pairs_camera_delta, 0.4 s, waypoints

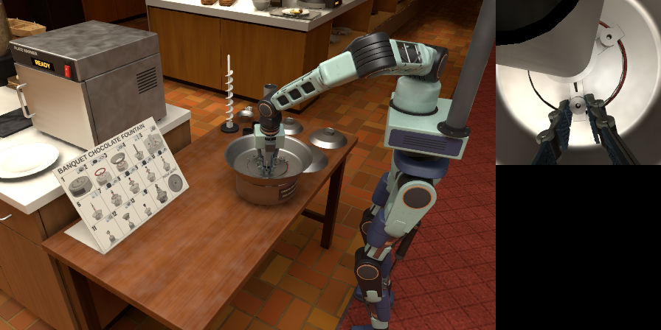R 66 12 1422, -2 70 72, 100 -3 5, 23. Base. Camera 923, 1 -84 -54

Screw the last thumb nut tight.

position x=-1 y=+0 z=+0 rotation rx=-0.2 ry=+14.2 rz=+9.4 grip=-6 | base forward=+0 left=+0 turn_left=+0.0
